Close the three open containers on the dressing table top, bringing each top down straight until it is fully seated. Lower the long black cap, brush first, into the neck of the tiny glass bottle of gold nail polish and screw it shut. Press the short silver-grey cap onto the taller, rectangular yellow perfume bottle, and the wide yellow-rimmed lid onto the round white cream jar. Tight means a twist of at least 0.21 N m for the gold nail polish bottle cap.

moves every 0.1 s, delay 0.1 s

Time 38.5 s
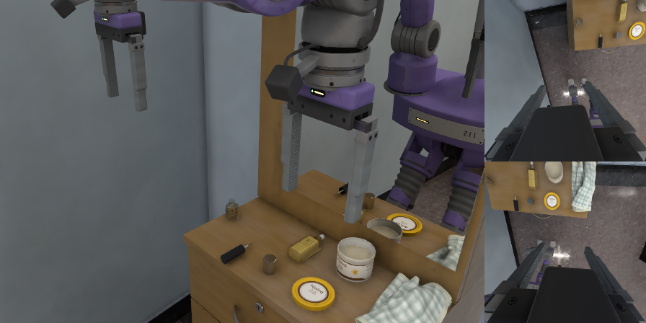C527 R521578365500600500568500427080e436503307 L450574437500600500568500427080e371501370

hold
R500503500 L500503500
R499510499e500510500 L499510499e500510500
R499518499e499521499 L499518499e499520499
R499522499500500500500e500526500 L499522499e500526500
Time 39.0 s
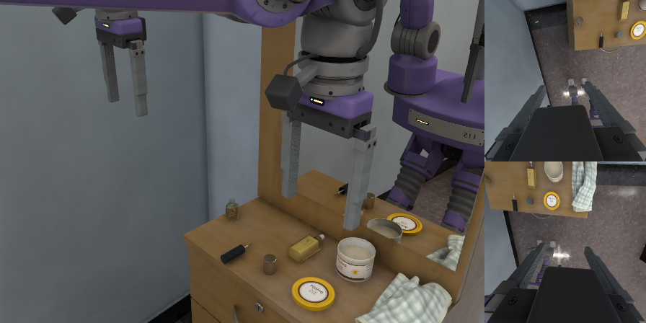C527 R521582365500600500568500427080e436504307 L450577437500600500568500427080e371503370

R499524499e501524500 L499523499500500500500e501524501
R501524501e501523500 L501524501e501522501
R502520502e501522500 L502521502e501522501
R501518501e500521500 L501519501e500521500
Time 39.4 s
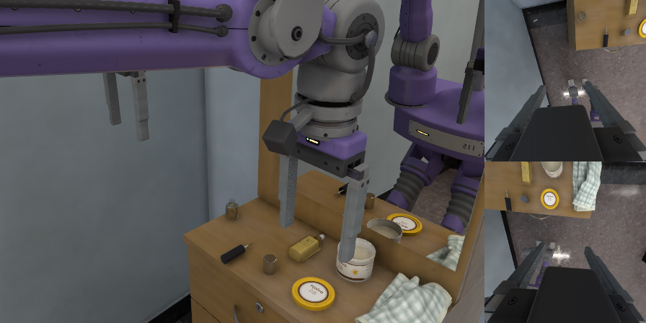C527 R521592365500600500568500427080e436515307 L450588437500600500568500427080e371514370

R500519500e500520500 L500518500e500520500
R500519500e500520500 L500519500e500519500
R501518501e500520500 L501519501e500519500
R500513500e499519500 L500513500e500519500
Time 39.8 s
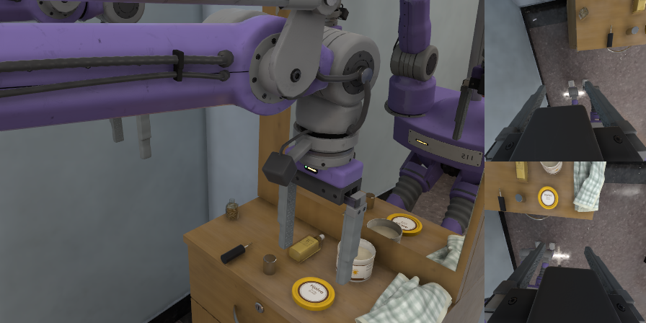C527 R521600365500600500568500427080e436524307 L450596437500600500568500427080e371523370

R500506500e499512499 L500505500e499512499
hold
hold
hold
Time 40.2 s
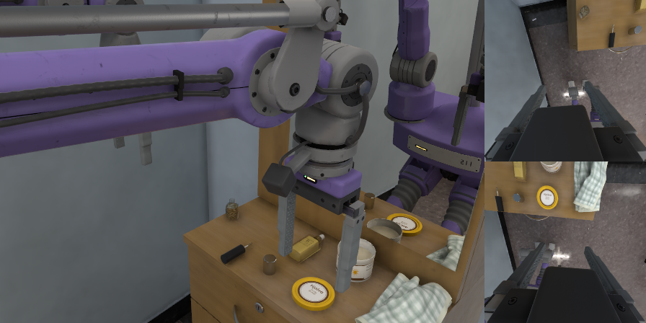C527 R521603365500600500568500427080e436530307 L450598437500600500568500427080e371528370

hold
R494505509503500496496 L504505502501503497500
R488510519507500493490 L509509505502507493494
R482513527510500490500 L513512508503510491500
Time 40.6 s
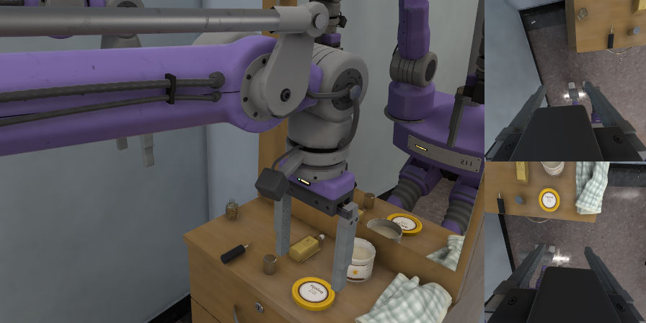C527 R520604368504600503568500427080e435529306 L452600438503600501566499425080e371528370

R478516533512500488485 L516515509503511489495
R477517535512500487500 L517516509503512488500
R477516535512500487494 L517515509504512488496
R477516535513499487500 L517515509504512488500
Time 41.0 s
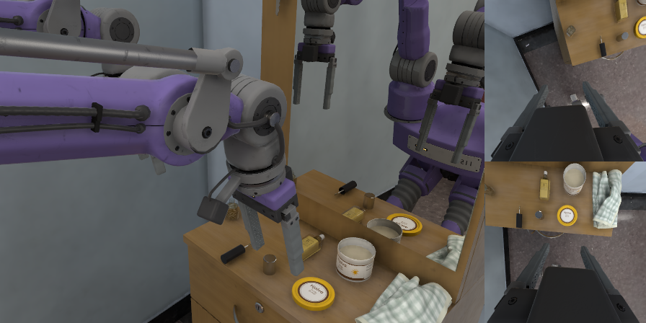C527 R510611383522596520568500427058e425526301 L459606441520598503551493414067e371528370

R477516535513499487494 L517515509503513488496
R477515535513500487500 L517515509503513488500
R477515535513500487490 L517515509504512488497
R477515534513500487500 L517515508504512488500
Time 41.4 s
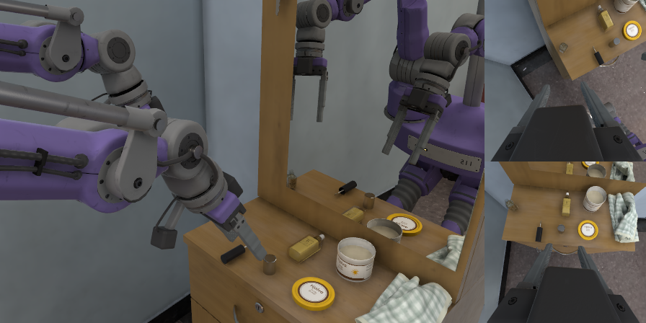C527 R500618398540583537568500427045e421524297 L466613445538592503531490406060e372528372

R478514533512500488500 L517514508503512488496
R482511527510499490500 L517514508503512488500
R486508520507499493500 L517515508503513488496
R491505512504500496500 L516514507503513488500
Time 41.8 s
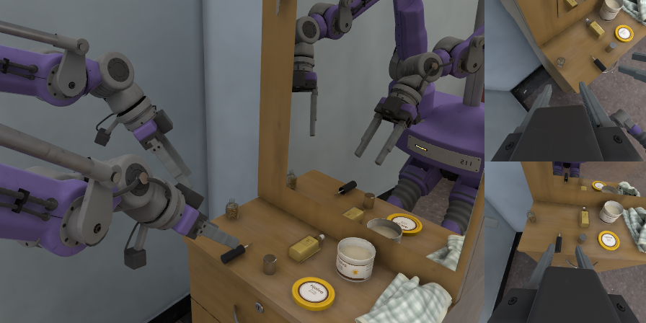C527 R492624411553568550569500427042e424525301 L474619449555584498511491401052e375531376

R495503507503500497500 L516514508504512489494
R498502503 L516514508504512489500
R499501501 L516513507503512489500
L513511506502510490500
